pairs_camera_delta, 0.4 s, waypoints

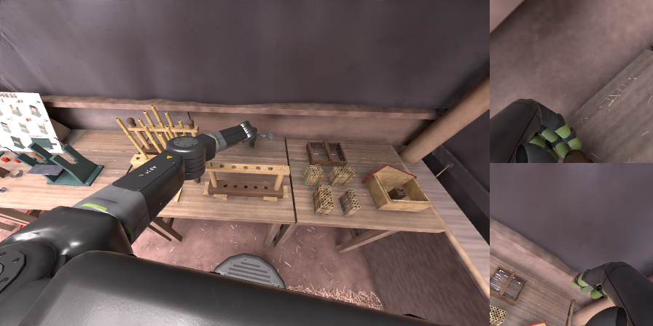R 460 -188 197, 0 61 79, 17 -78 60, 96, tips 15 -12 123, 21 106 124, 4 106 125, -13 107 122, -28 104 102. L 40 -108 886, 2 53 85, -19 83 -52, 24, tips 15 -27 125, 21 -65 126, 4 -66 126, -12 -65 121, -27 -68 109. Base. Head 10 52. Camera 672, 0 -61 -79

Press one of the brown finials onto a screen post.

R: position x=+0 y=+0 z=+0 | L: position x=-1 y=-10 z=-16 grip=-18 thumb thumb_x=+3 thumb_y=-23 thumb_z=-9 index index_x=-1 index_y=+14 index_z=-5 middle middle_x=+1 middle_y=+6 middle_z=-3 ring ring_x=+0 ring_y=+5 ring_z=+0 little little_x=+0 little_y=+6 little_z=+0 | base forward=+0 left=+0 turn_left=+0.0
